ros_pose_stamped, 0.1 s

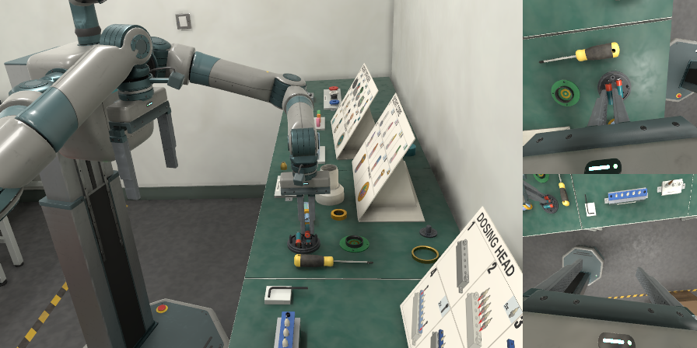R 414 -319 376, 0 0 -100, 0 -100 0, 128. L 608 49 54, 0 0 -100, -96 -29 0, 13. Base. Camera 963 -1026 780, -37 82 -44, 93 37 -9
right_pose: {position: {x: 0.4137, y: -0.3193, z: 0.3764}, orientation: {x: -1.000, y: 0.000, z: 0.001, w: 0.001}}
right_gripper: {position: 0.1280}
left_pose: {position: {x: 0.6082, y: 0.0495, z: 0.0541}, orientation: {x: 0.802, y: -0.597, z: 0.000, w: 0.001}}
left_gripper: {position: 0.0127}
base: {forward: 0.0000, left: 0.0000, turn_left: 0.000}

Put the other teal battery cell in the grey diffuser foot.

right_pose: {position: {x: 0.4137, y: -0.3193, z: 0.3765}, orientation: {x: -1.000, y: 0.000, z: 0.001, w: 0.001}}
left_pose: {position: {x: 0.6067, y: 0.0495, z: 0.0382}, orientation: {x: 0.802, y: -0.597, z: 0.000, w: 0.001}}
left_gripper: {position: 0.0000}
